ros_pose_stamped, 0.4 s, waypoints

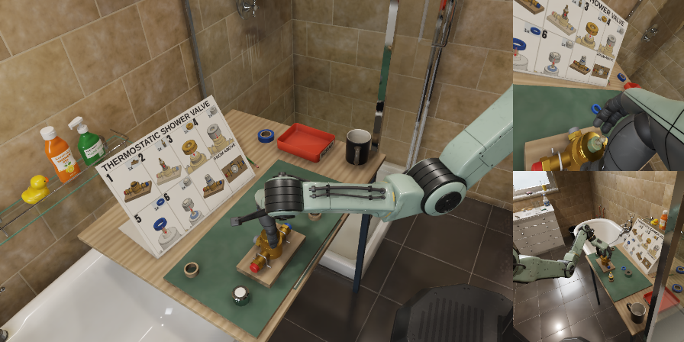R 640 291 935, 0 0 -100, 54 -84 0, 61, tips 20 16 149, 30 96 150, 8 96 150, -13 49 79. Camera 342 872 1691, 36 -67 -65, -91 -41 -9
pose: {position: {x: 0.6397, y: 0.2912, z: 0.9350}, orientation: {x: 0.960, y: 0.281, z: 0.000, w: 0.002}}
gripper: {position: 0.0609}
thumb: {thumb_x: 0.0197, thumb_y: 0.0161, thumb_z: 0.1489}
index: {index_x: 0.0304, index_y: 0.0959, index_z: 0.1502}
middle: {middle_x: 0.0083, middle_y: 0.0963, middle_z: 0.1502}
ring: {ring_x: -0.0133, ring_y: 0.0485, ring_z: 0.0793}

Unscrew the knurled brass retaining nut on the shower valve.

pose: {position: {x: 0.6403, y: 0.2921, z: 0.9180}, orientation: {x: 0.965, y: 0.261, z: 0.001, w: 0.000}}
thumb: {thumb_x: 0.0197, thumb_y: 0.0162, thumb_z: 0.1489}
index: {index_x: 0.0304, index_y: 0.0960, index_z: 0.1502}
middle: {middle_x: 0.0082, middle_y: 0.0962, middle_z: 0.1502}
ring: {ring_x: -0.0133, ring_y: 0.0486, ring_z: 0.0786}
